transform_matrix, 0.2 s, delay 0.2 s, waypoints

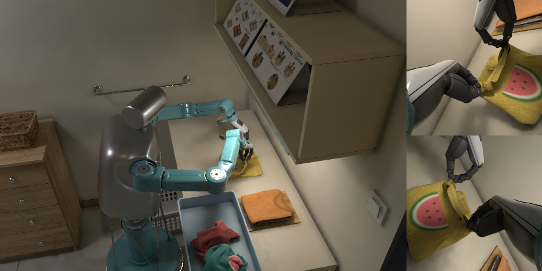R 604 2 119, -6 -3 -100, 87 50 -7, 0, tips 16 46 121, 21 52 123, 4 56 124. L 616 149 121, -7 3 -100, -87 48 7, 0, tips 16 -40 123, 21 -55 125, 5 -55 124. Base. Camera 179 -1420 1378, 12 79 -60, 98 -17 -3
right matrix: -0.497 0.865 -0.064 0.604 0.868 0.496 -0.034 0.002 0.002 -0.072 -0.997 0.119; gripper: 0.000; thumb: 0.016 0.046 0.121; index: 0.021 0.052 0.123; middle: 0.004 0.056 0.124
left matrix: -0.485 -0.872 -0.068 0.616 -0.875 0.484 0.030 0.149 0.007 0.074 -0.997 0.121; gripper: 0.000; thumb: 0.016 -0.040 0.123; index: 0.021 -0.055 0.125; middle: 0.005 -0.055 0.124
base: 0.000 0.000 0.000

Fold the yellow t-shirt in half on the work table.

right matrix: -0.496 0.866 -0.063 0.635 0.868 0.495 -0.033 0.000 0.003 -0.071 -0.997 0.094; thumb: 0.017 0.051 0.119; index: 0.021 0.048 0.121; middle: 0.005 0.054 0.123
left matrix: -0.482 -0.874 -0.065 0.648 -0.876 0.481 0.031 0.149 0.004 0.072 -0.997 0.094; thumb: 0.017 -0.051 0.119; index: 0.020 -0.047 0.122; middle: 0.005 -0.052 0.123
